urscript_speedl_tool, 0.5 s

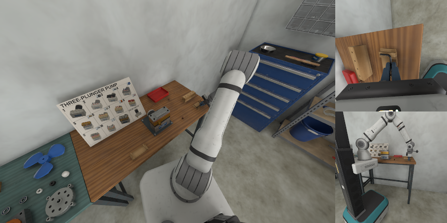R 282 660 659, -33 86 38, 56 51 -66, 4. Base. Head -20 49. Camera 1484, 0 75 66, 100 0 0

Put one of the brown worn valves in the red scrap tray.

speedl(in_tool([-0.001, 0.001, -0.009, 0.00, 0.00, 0.00]), a=5)
rq_move(210)
set_base([0.000, 0.000, 0.000])
set_head([0.00, 0.00])
